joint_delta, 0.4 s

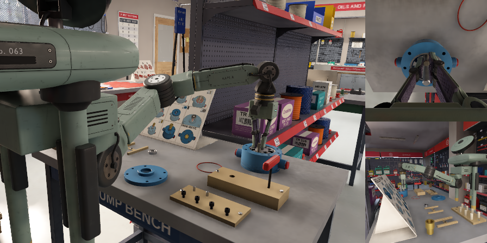R joints -19 112 85 74 -110 -100 -58, 768 -204 99, 0 0 -100, 0 100 0, 11. Torso joints 594. Base. Camera -161 -561 399, 78 58 -24, 61 -79 3

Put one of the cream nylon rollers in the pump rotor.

R494488503515509510494489 B500500500
